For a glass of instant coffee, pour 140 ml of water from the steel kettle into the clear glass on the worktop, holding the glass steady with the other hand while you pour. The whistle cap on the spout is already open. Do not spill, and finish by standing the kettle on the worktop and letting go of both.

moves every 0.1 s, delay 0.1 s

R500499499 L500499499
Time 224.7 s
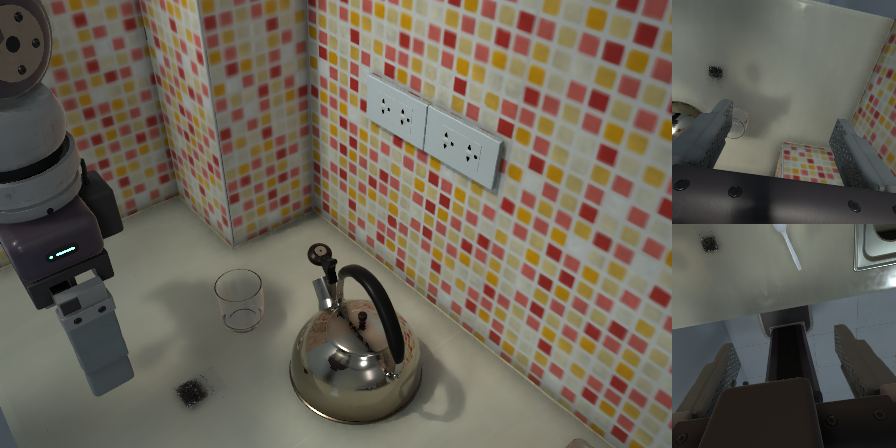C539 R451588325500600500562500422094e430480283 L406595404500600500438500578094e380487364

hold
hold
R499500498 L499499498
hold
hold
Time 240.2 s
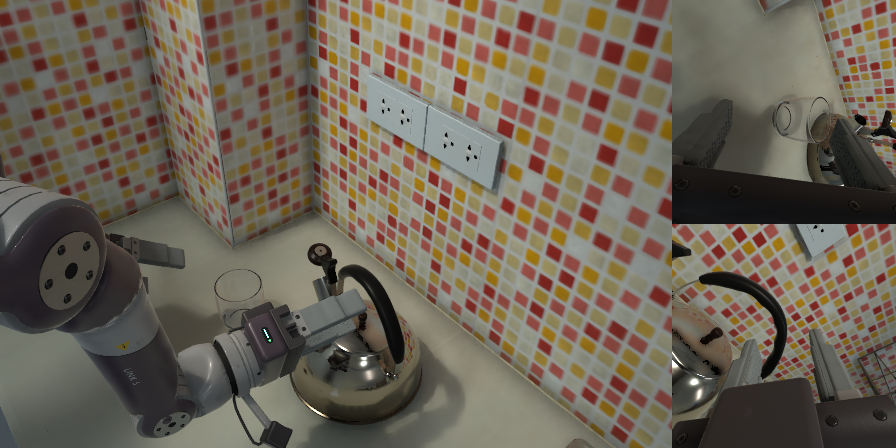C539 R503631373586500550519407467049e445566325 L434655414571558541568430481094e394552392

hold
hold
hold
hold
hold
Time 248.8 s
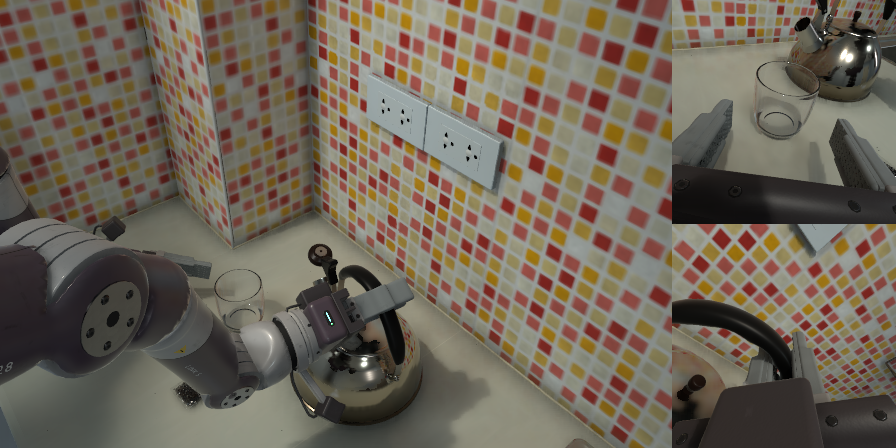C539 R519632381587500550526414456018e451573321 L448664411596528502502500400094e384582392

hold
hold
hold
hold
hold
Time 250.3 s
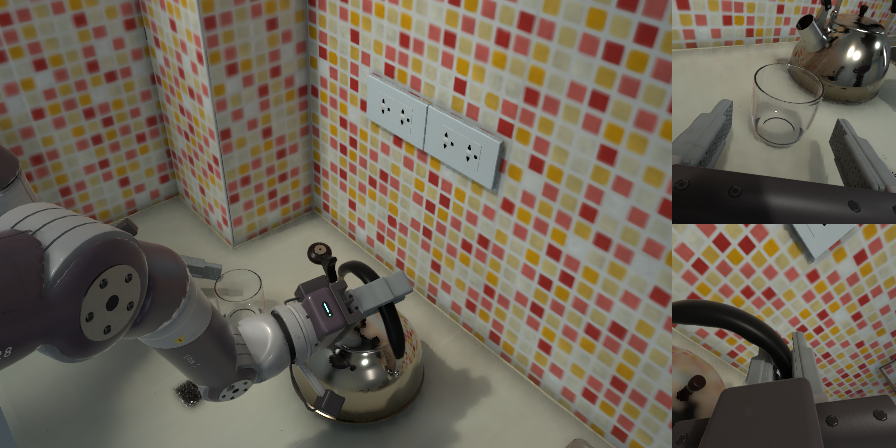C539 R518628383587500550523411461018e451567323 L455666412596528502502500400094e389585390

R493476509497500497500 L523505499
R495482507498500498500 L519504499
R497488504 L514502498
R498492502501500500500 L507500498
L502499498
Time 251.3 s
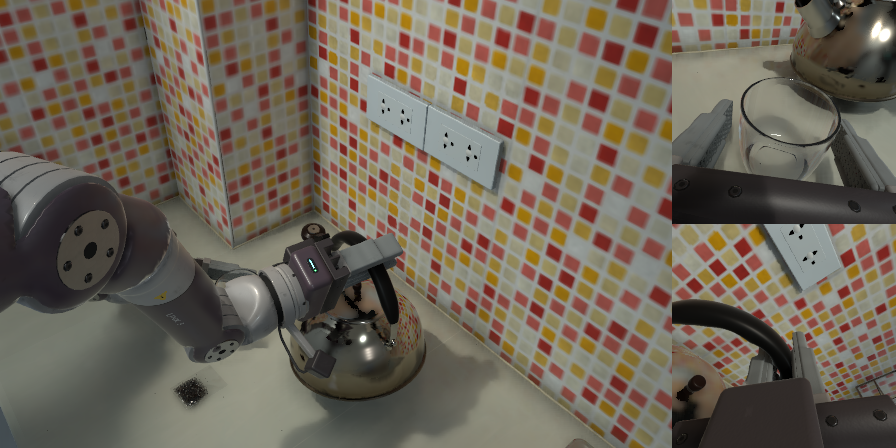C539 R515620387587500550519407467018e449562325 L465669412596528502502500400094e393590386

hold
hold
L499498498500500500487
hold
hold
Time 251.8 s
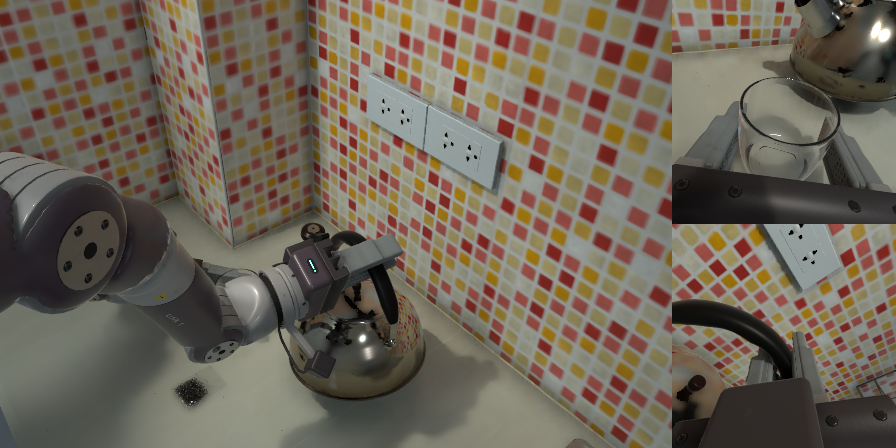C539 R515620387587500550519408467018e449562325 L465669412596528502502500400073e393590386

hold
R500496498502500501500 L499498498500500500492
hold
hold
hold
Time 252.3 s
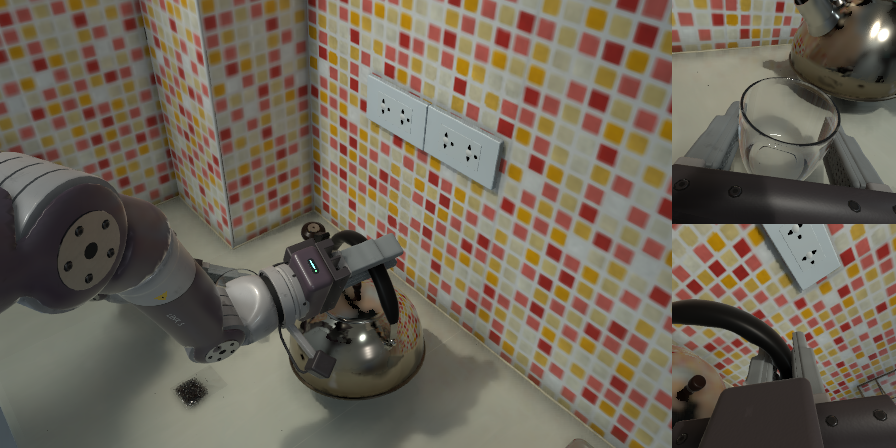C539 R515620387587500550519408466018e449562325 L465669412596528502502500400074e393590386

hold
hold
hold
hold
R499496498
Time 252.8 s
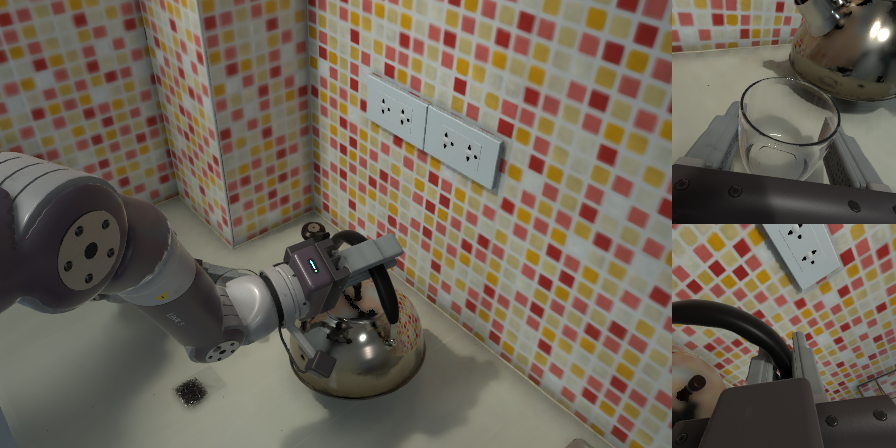C539 R515620387587500550519408466018e449562325 L465669412596528502502500400074e393590386

L499498497
hold
L499498498
hold
hold
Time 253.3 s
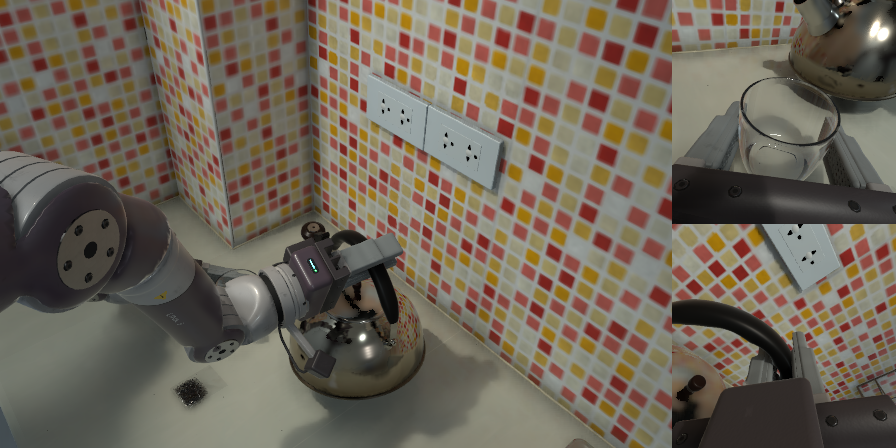C539 R515620387587500550519408466018e449561325 L465669412596528502502499400074e393590386

hold
hold
hold
hold
hold
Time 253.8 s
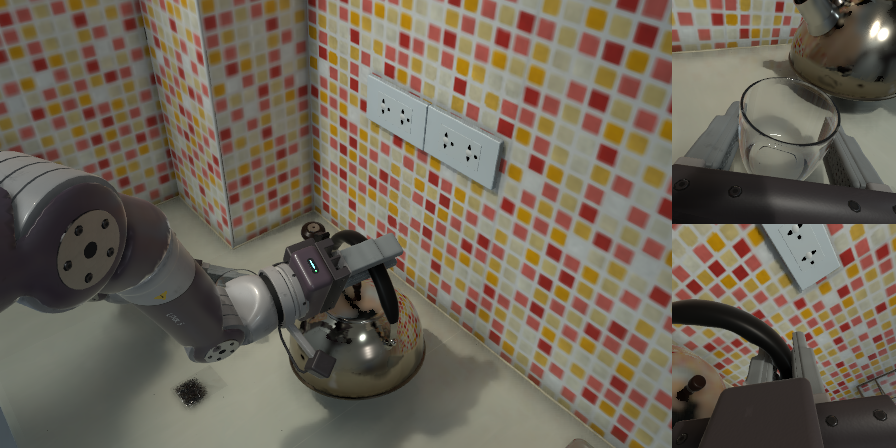C539 R515620387587500550519408466018e449561325 L465669412596528502502499400074e393590386

hold
hold
hold
hold
hold
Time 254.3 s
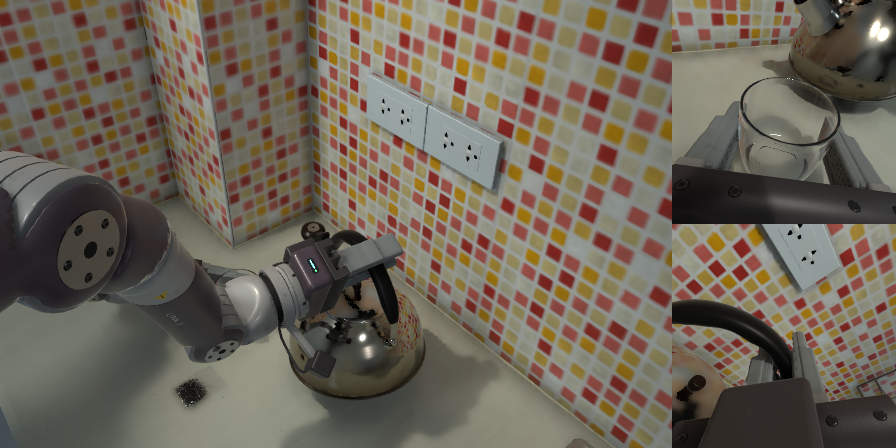C539 R515620387587500550519408466018e449561325 L465669412596528502502499400074e393590386

hold
hold
hold
hold
hold
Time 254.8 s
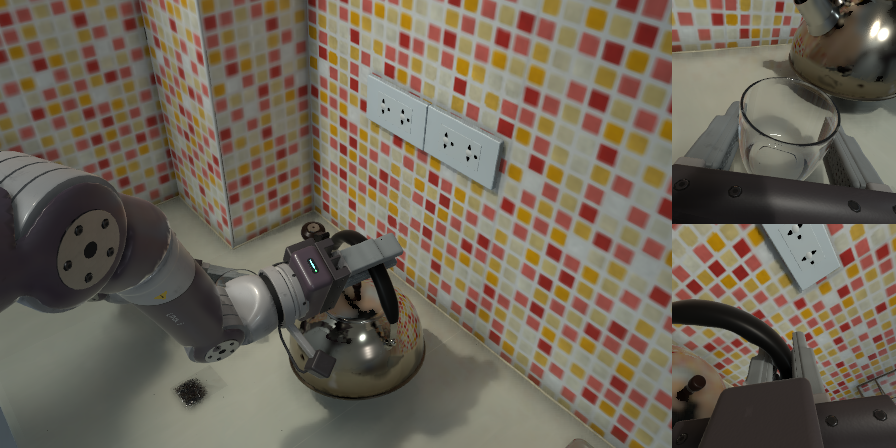C539 R515620387587500550519408466018e449561325 L465669412596528502502499400074e393590386

hold
hold
hold
hold
hold
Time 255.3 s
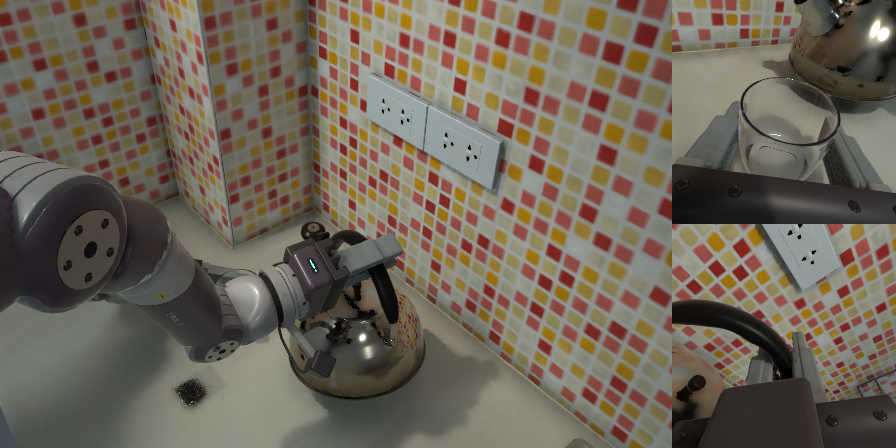C539 R515620387587500550519408466018e449561325 L465669412596528502502499400074e393590386

hold
hold
hold
hold
hold
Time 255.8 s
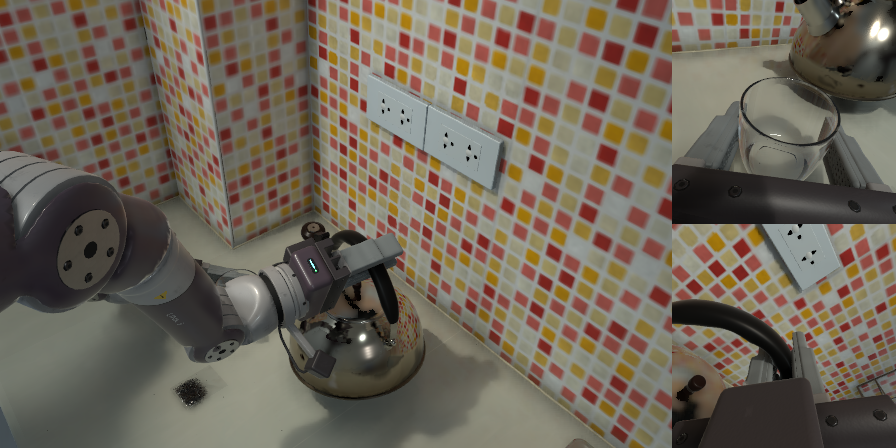C539 R515620387587500550519408466018e449561325 L465669412596528502502499400074e393590386

hold
hold
hold
hold
hold
hold
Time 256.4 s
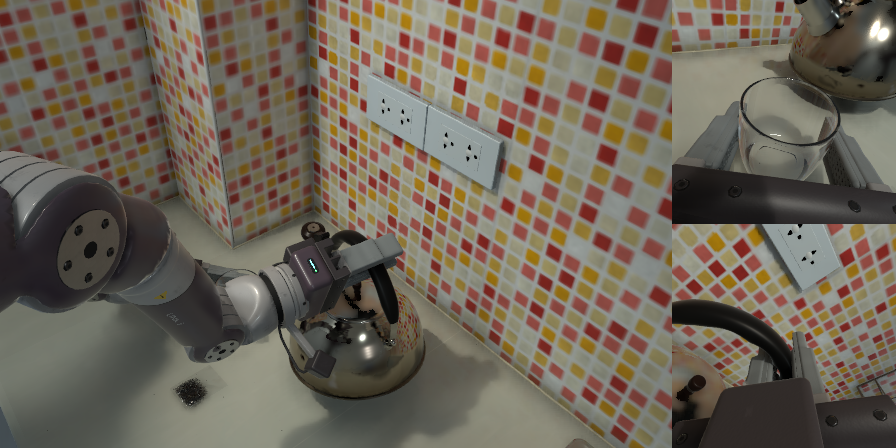C539 R515620387587500550519408466018e449561325 L465669412596528502502499400074e393590386

hold
hold
hold
hold
hold
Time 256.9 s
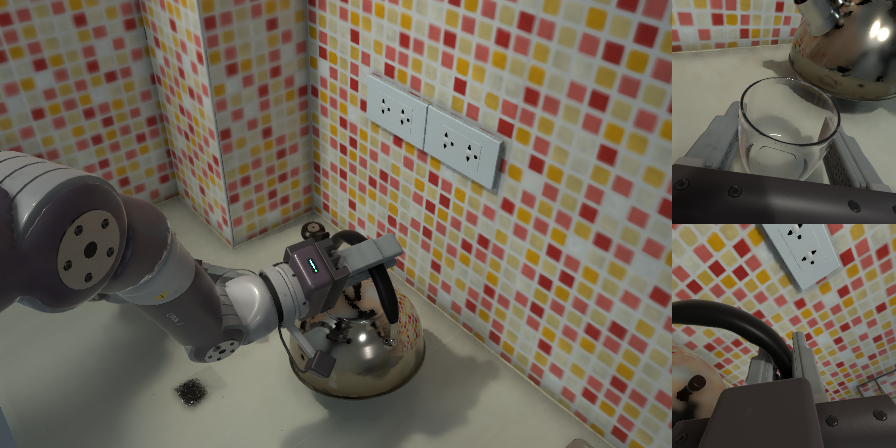C539 R515620387587500550519408466018e449561325 L465669412596528502502499400074e393590386

hold
hold
hold
hold
hold
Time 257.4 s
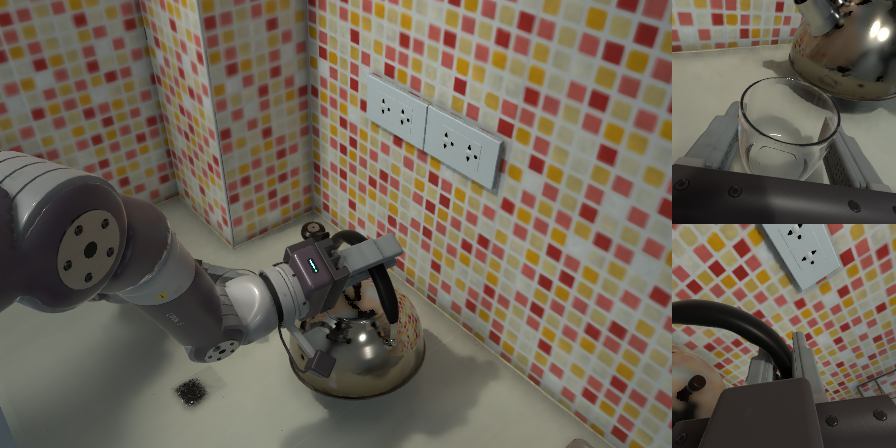C539 R515620387587500550519408466018e449561325 L465669412596528502502499400074e393590386

hold
hold
hold
hold
hold
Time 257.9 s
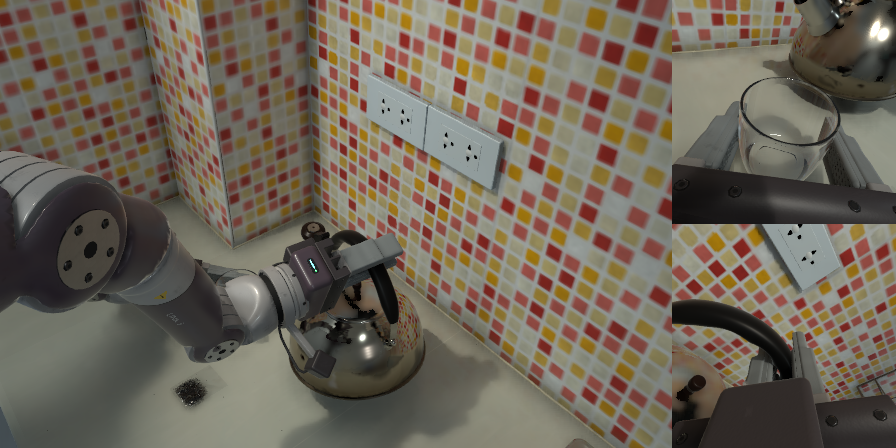C539 R515620387587500550519408466018e449561325 L465669412596528502502499400074e393590386

R495495499500499500500
R491493500499498499500
R487492501499496499500
R485491502498496498500
R481491502497495497500
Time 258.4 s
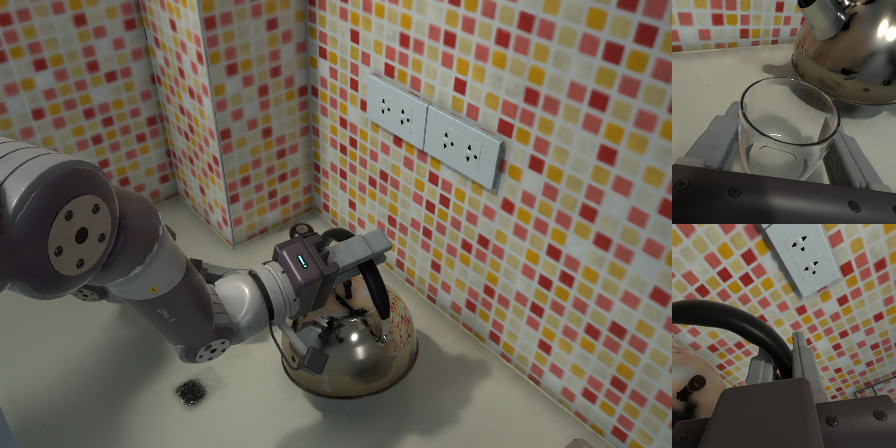C539 R509618388584500555518406473018e447558326 L465669412596528502502499400074e393590386

R478490503496494496500
R476489504496494496500
R477490504496494496500
R478491504496494495500
R479491505496495495500
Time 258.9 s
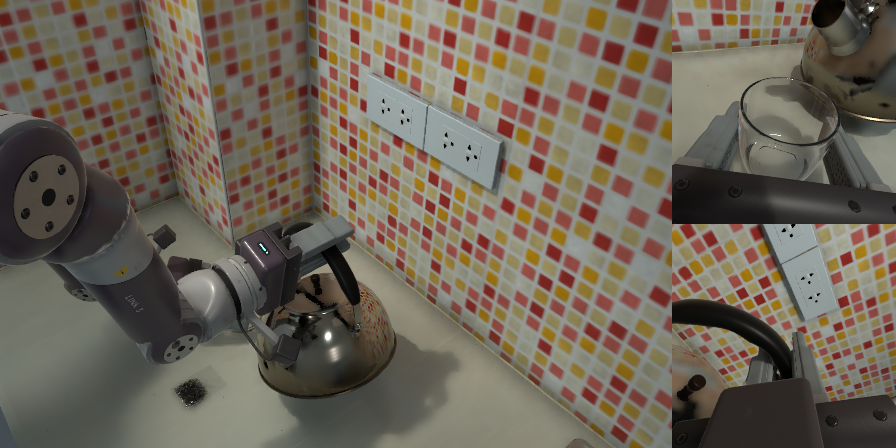C539 R497615391577499564512402484018e443552327 L465669412596528502502499400074e393590386

R481493506496496496500
R482493507496496496500
R485494508496496496500
R487494509496496496500
R489494510496497496500
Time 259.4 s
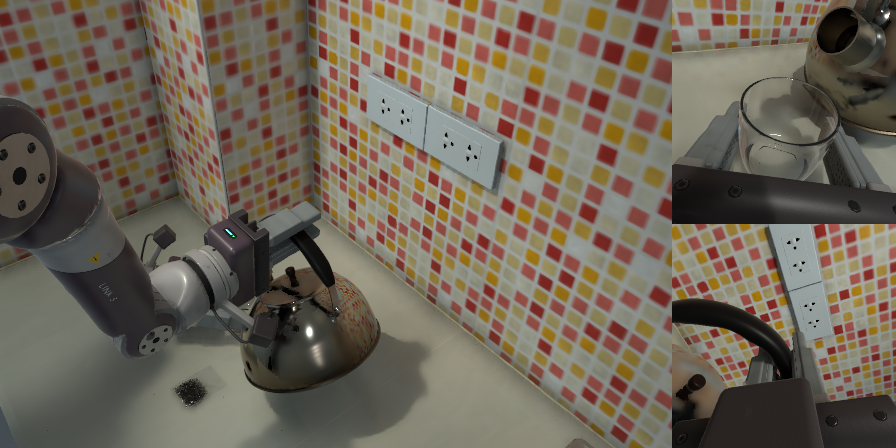C539 R489613396572500569505400494018e439550328 L465669412596528502502499400074e393590386

R490495510496497496500
R491495509496497496500
R491495508496498496500
R493496507497498497500
R495497505498498498500
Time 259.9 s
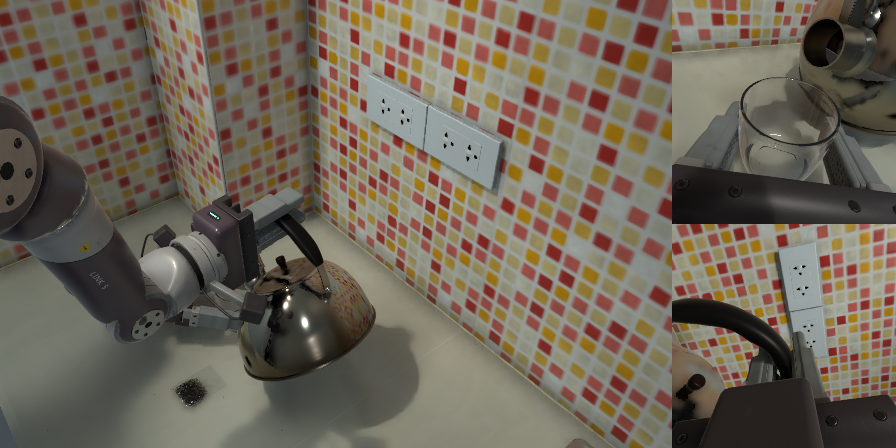C539 R485612401570500572499400500018e436551329 L465669412596528502502499400074e393590386

hold
R499497498499500499500
hold
R499496498499500499500
hold
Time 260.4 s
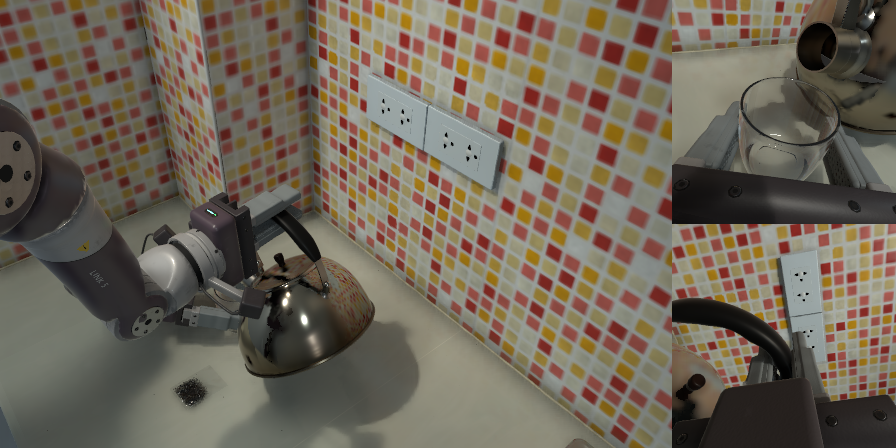C539 R485613402569500572498400502018e436551329 L465669412596528502502499400074e393590386

hold
hold
R500497498500500499500
hold
hold
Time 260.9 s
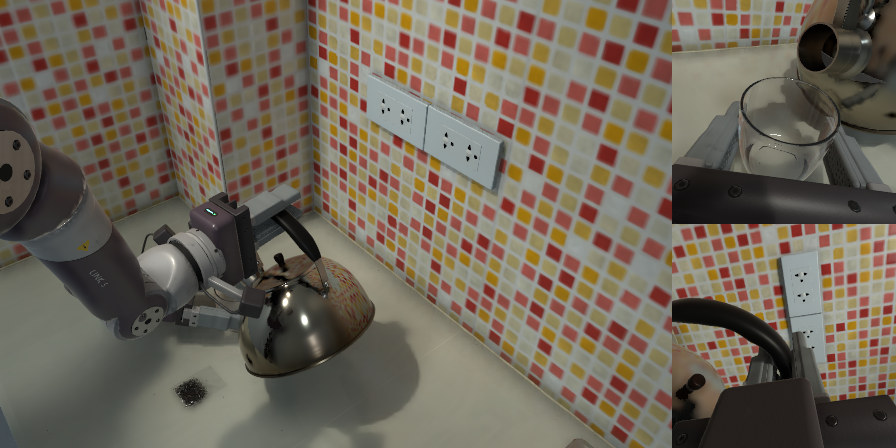C539 R485613402569500572497400502018e436551329 L465669412596528502502499400074e393590386

hold
hold
hold
hold
hold
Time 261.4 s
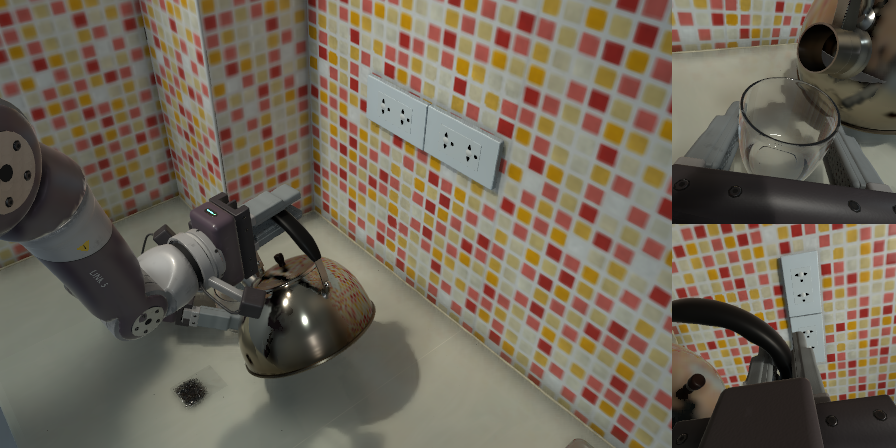C539 R485613402569500572498400502018e436551329 L465669412596528502502499400074e393590386

R499496498499500499500
hold
hold
hold
hold
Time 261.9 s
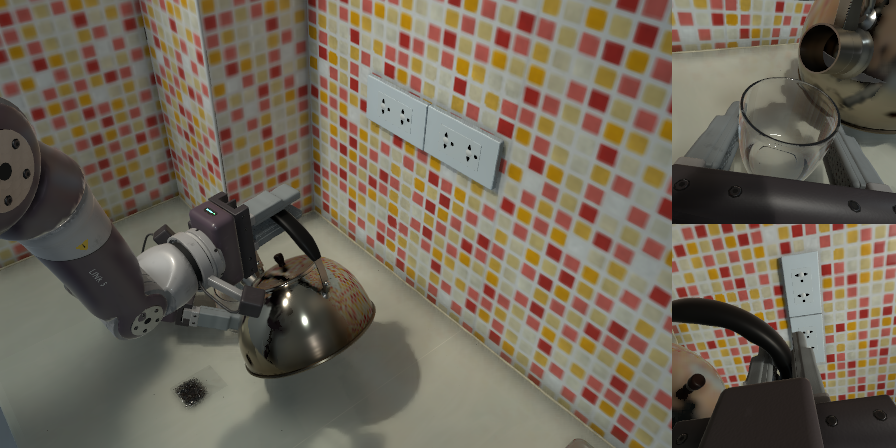C539 R485613402569500572497400503018e436551329 L465669412596528502502499400074e393590386

hold
hold
hold
hold
hold
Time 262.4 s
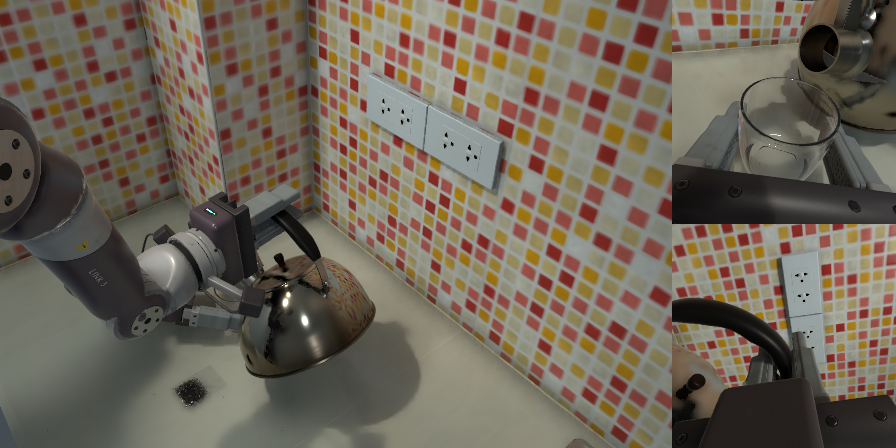C539 R485613402569500572497400503018e436551329 L465669412596528502502499400074e393590386

hold
hold
R499496498499500499500
R498496499498500498500
R497496499
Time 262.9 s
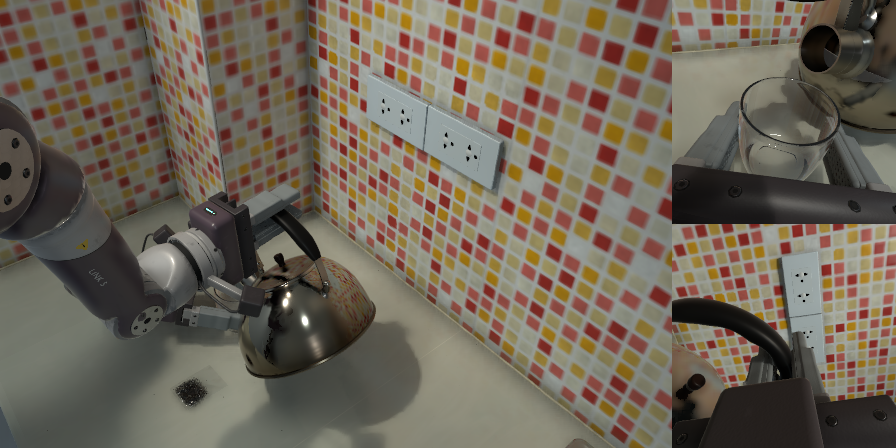C539 R484612402569500572496400504018e436551329 L465669412596528502502499400074e393590386

R497496499499500498500
R497496499498500498500
R497496499498500498500
R496496499498500498500
R497496499499500497500
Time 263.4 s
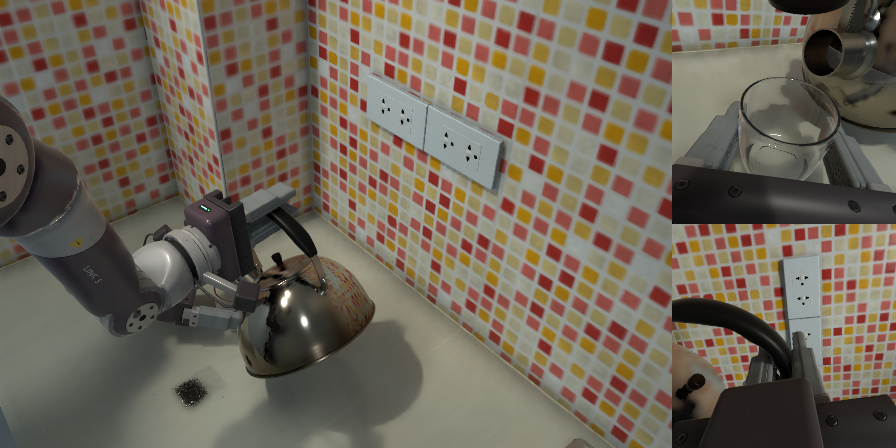C539 R483612403569500572493400507018e435551330 L465669412596528502502499400074e393590386

R497497499498500498500
R497497499498500498500
hold
hold
hold
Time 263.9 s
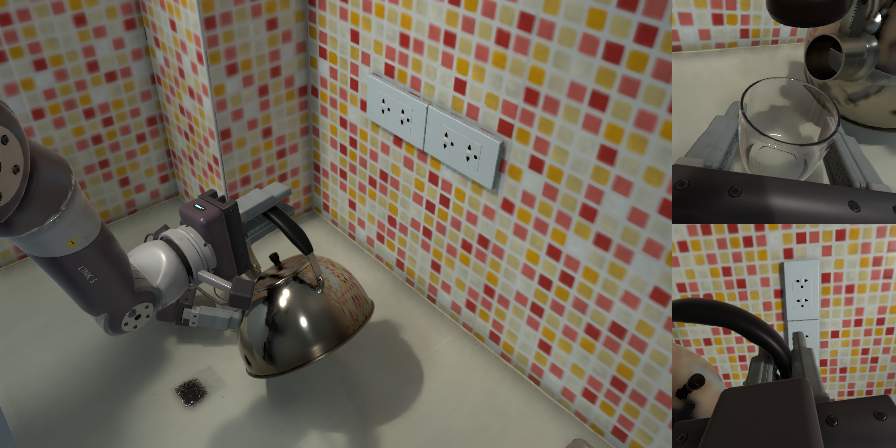C539 R482612403569500572491401508018e434551330 L465669412596528502502499400074e393590386

hold
R499496498
hold
hold
hold
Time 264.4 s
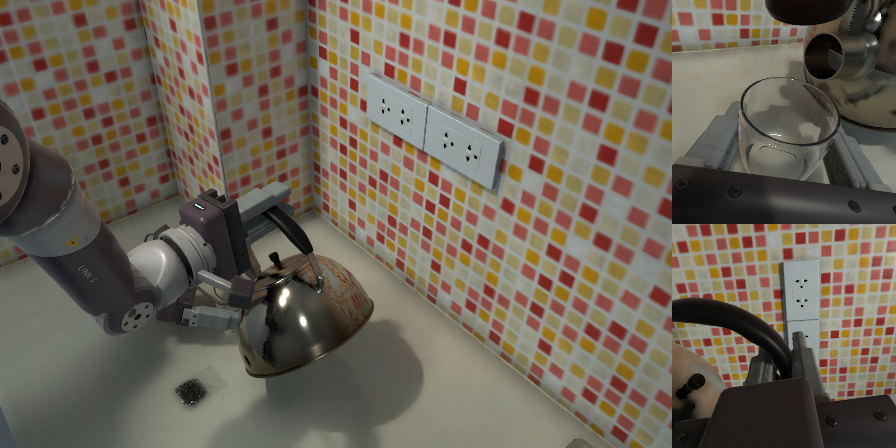C539 R482612403569500572491401508018e434551330 L465669412596528502502499400074e393590386

R500497498499500499500
hold
hold
hold
hold
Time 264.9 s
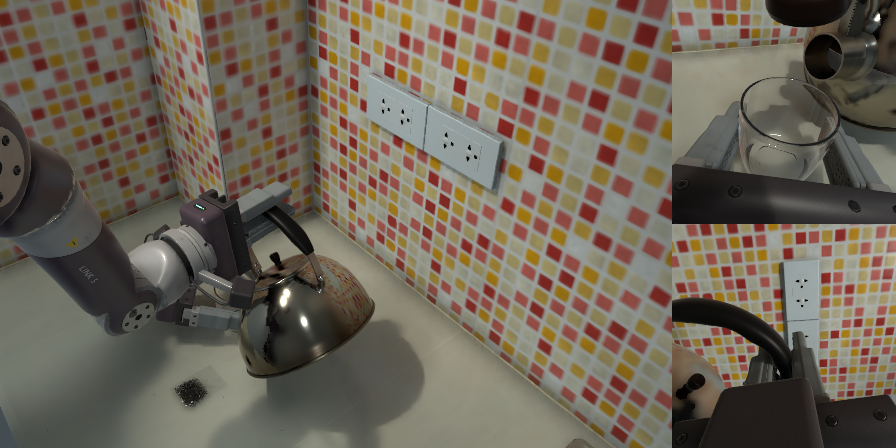C539 R482612403569500572491401508018e434551330 L465669412596528502502499400074e393590386

hold
R499496498
hold
hold
hold
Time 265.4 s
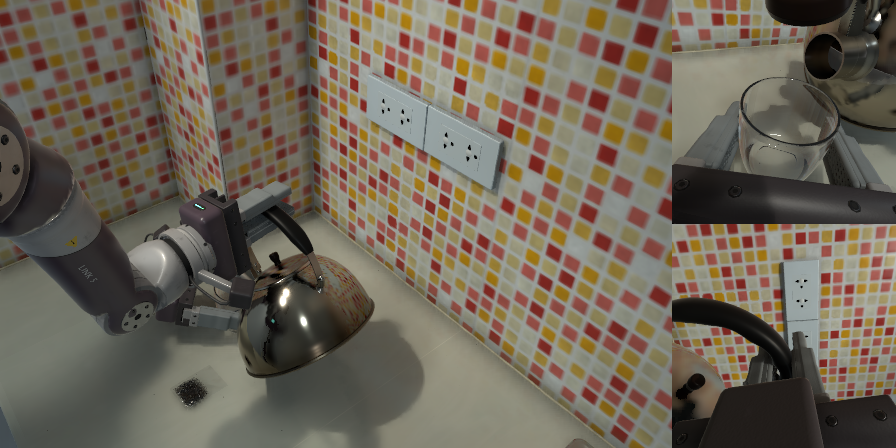C539 R482612403569500572491401508018e434551330 L465669412596528502502499400074e393590386

hold
hold
hold
hold
hold
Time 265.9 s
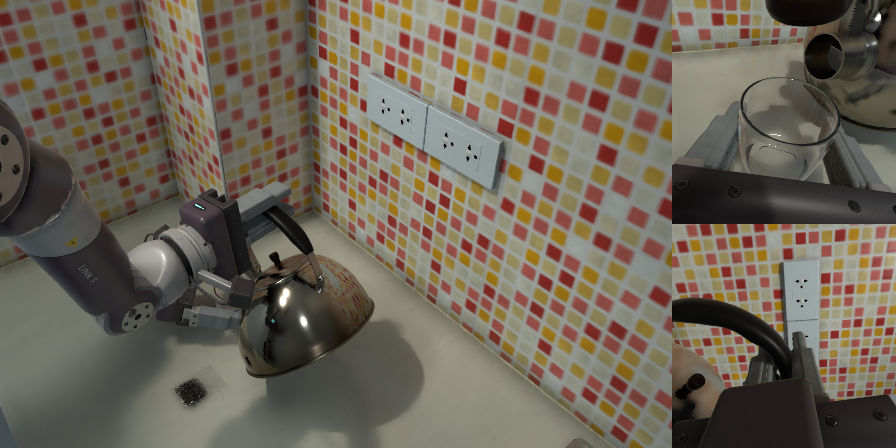C539 R482612403569500572491401508018e434551330 L465669412596528502502499400074e393590386

hold
hold
hold
hold
hold
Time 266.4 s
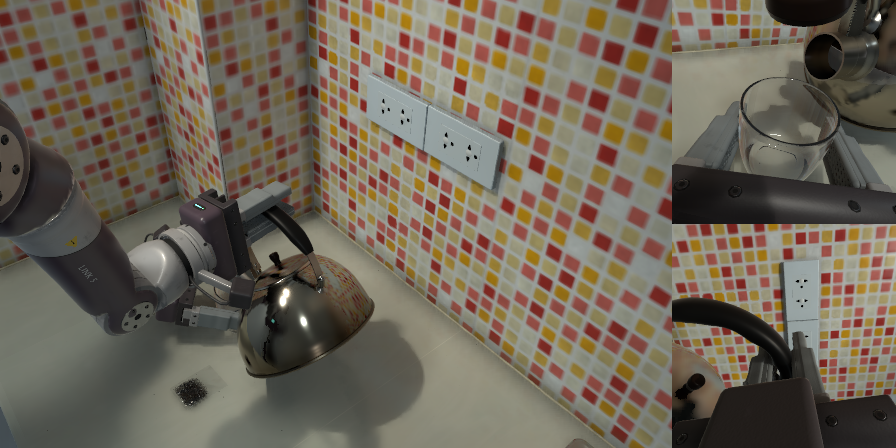C539 R482612403569500572491401508018e434551330 L465669412596528502502499400074e393590386

hold
hold
hold
hold
hold
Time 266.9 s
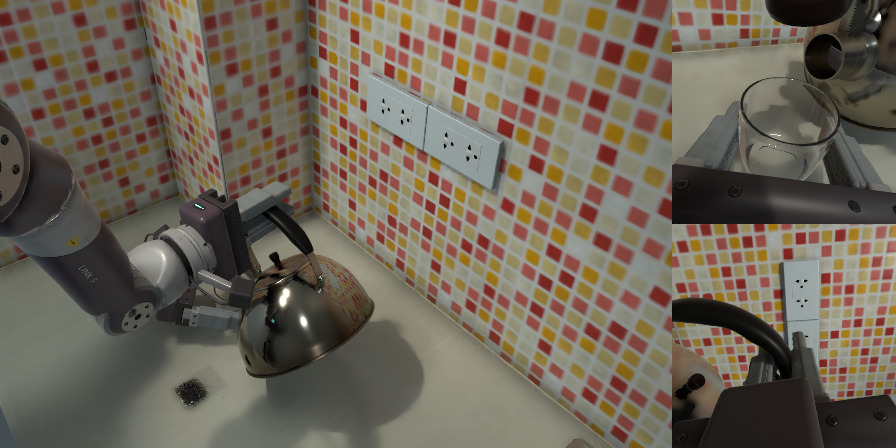C539 R482612403569500572491401508018e434551330 L465669412596528502502499400074e393590386

hold
hold
hold
hold
hold
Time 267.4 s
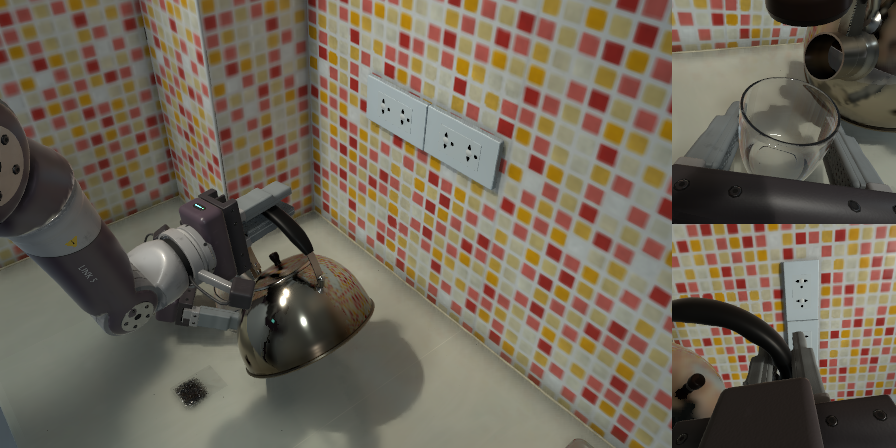C539 R482612403569500572491401508018e434551330 L465669412596528502502499400074e393590386

hold
hold
hold
hold
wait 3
R499496499499500498500
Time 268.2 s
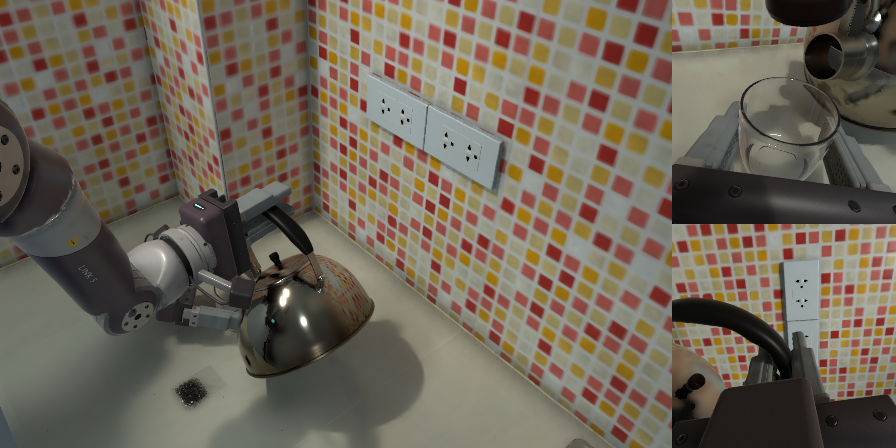C539 R482612403569500572491401509018e434551330 L465669412596528502502499400074e393590386

R498496500498500498500
R497496500498500498500
R496496500498500498500
R497496501
R497496501498500498500
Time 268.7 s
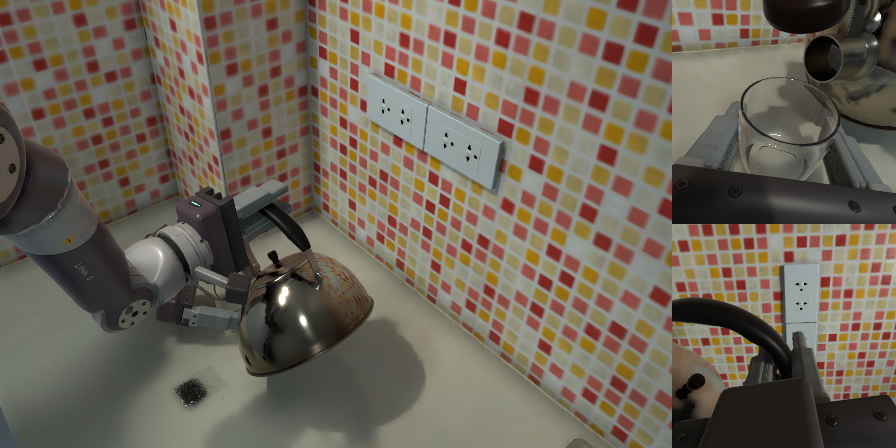C539 R481612404569500572489401511018e433551330 L465669412596528502502499400074e393590386

R497495500498500498500
R497495499498500498500
R498496499499499498500
hold
hold
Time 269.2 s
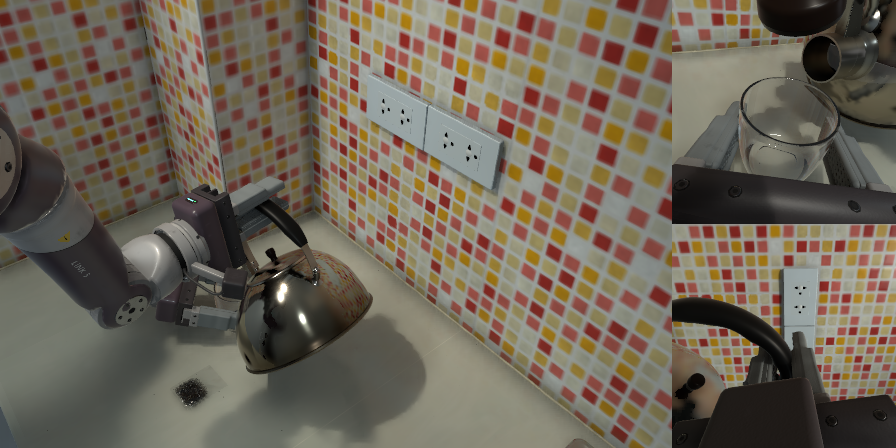C539 R480612405569500573487402512018e433551330 L465669412596528502502499400074e393590386

hold
hold
hold
hold
hold
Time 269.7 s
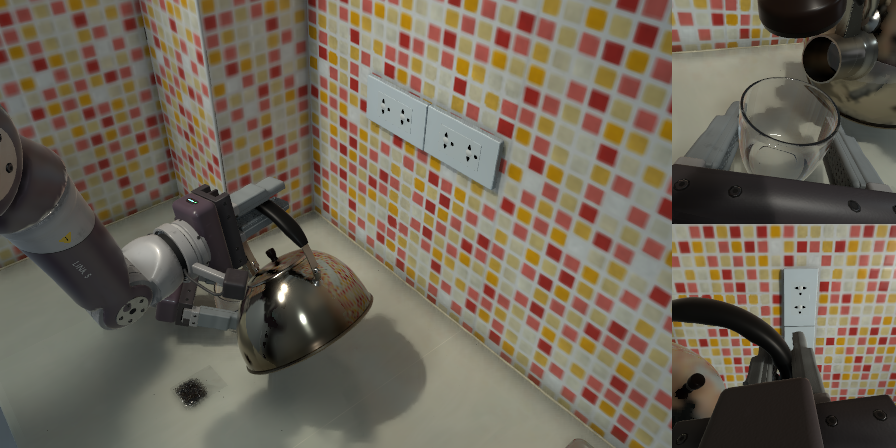C539 R480612405569500573487402512018e433551330 L465669412596528502502499400074e393590386

hold
hold
hold
hold
hold
